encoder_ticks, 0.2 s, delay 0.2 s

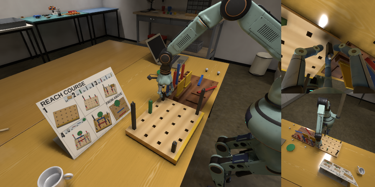R joints -13 41 90 -4 40 108, 513 126 811, 0 -1 -100, -2 -100 1, 32, tips 0 -23 146, 21 12 146, -21 12 146. Torso joints 248. Base. Camera 182 848 1373, 47 -67 -58, -82 -57 -1
1897,2513,3077,2003,2506,3272,32,0,-23,146,21,12,146,-21,12,146,248,0,0,2048

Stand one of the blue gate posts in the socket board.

1905,2427,3078,2011,2590,3255,33,0,-24,146,22,12,147,-22,12,146,248,0,0,2048
